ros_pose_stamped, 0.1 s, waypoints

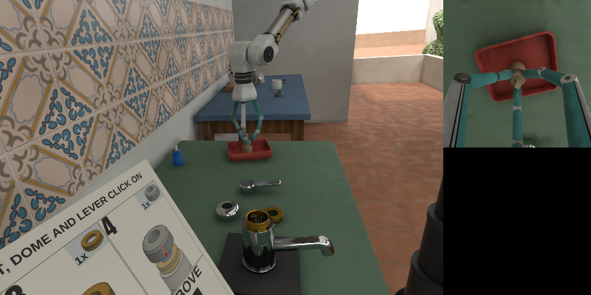R 394 -481 58, 0 0 -100, -62 78 0, 19, tips 0 -15 199, 14 8 199, -15 9 199. Base. Camera 596 433 426, -11 -92 -39, -98 15 -8
pose: {position: {x: 0.3935, y: -0.4807, z: 0.0578}, orientation: {x: -0.329, y: 0.944, z: 0.000, w: 0.001}}
gripper: {position: 0.0191}
thumb: {thumb_x: 0.0000, thumb_y: -0.0147, thumb_z: 0.1989}
index: {index_x: 0.0137, index_y: 0.0082, index_z: 0.1990}
middle: {middle_x: -0.0146, middle_y: 0.0090, middle_z: 0.1990}
base: {forward: 0.0000, left: 0.0000, turn_left: 0.000}

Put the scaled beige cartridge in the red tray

pose: {position: {x: 0.3936, y: -0.4804, z: 0.0586}, orientation: {x: -0.333, y: 0.943, z: 0.002, w: 0.000}}
gripper: {position: 0.0234}
thumb: {thumb_x: 0.0000, thumb_y: -0.0172, thumb_z: 0.1992}
index: {index_x: 0.0149, index_y: 0.0092, index_z: 0.1991}
middle: {middle_x: -0.0159, middle_y: 0.0097, middle_z: 0.1992}
base: {forward: -0.0001, left: 0.0000, turn_left: 0.000}
